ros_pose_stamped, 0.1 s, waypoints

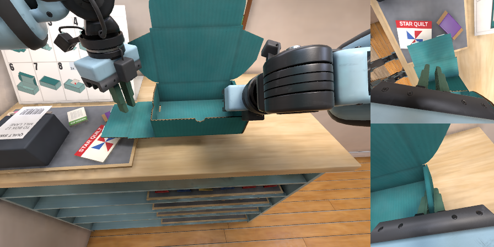R 535 -153 939, 71 -1 -71, -1 -100 1, 9. L 520 125 962, 0 0 -100, 88 -48 0, 15. Base. Head -3 46. Camera 232 -4 1183, 70 -4 -72, -5 -100 0
right_pose: {position: {x: 0.5351, y: -0.1534, z: 0.9392}, orientation: {x: 0.924, y: -0.001, z: 0.383, w: 0.007}}
right_gripper: {position: 0.0090}
left_pose: {position: {x: 0.5197, y: 0.1248, z: 0.9619}, orientation: {x: 0.861, y: 0.509, z: 0.002, w: 0.000}}
left_gripper: {position: 0.0154}
base: {forward: 0.0000, left: 0.0000, turn_left: 0.000}
head: {pan: -0.051, tilt: 0.800}

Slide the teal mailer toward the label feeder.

right_pose: {position: {x: 0.5349, y: -0.1535, z: 0.9397}, orientation: {x: 0.923, y: -0.001, z: 0.384, w: 0.006}}
right_gripper: {position: 0.0000}
left_pose: {position: {x: 0.5205, y: 0.1406, z: 0.9597}, orientation: {x: 0.894, y: 0.448, z: -0.002, w: 0.009}}
left_gripper: {position: 0.0004}
base: {forward: 0.0001, left: 0.0005, turn_left: 0.000}
head: {pan: -0.042, tilt: 0.796}
